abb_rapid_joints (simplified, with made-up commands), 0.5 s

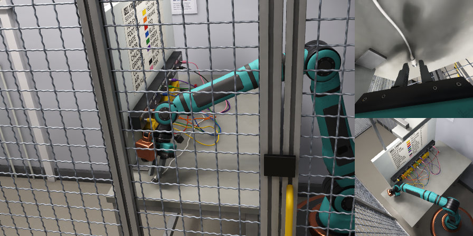R joints -38 9 100 25 55 -61, 592 520 27, 2 45 -89, -100 4 0, 27. Camera -253 1452 901, 54 -70 -47, -82 -57 -9
MoveAbsJ [-38.5,8.8,99.8,24.7,55.3,-60.6], v10, fine, tool0;
g_MoveTo 26.7;

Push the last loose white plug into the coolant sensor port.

MoveAbsJ [-38.5,9.1,100.5,25.1,54.7,-61.6], v20, fine, tool0;
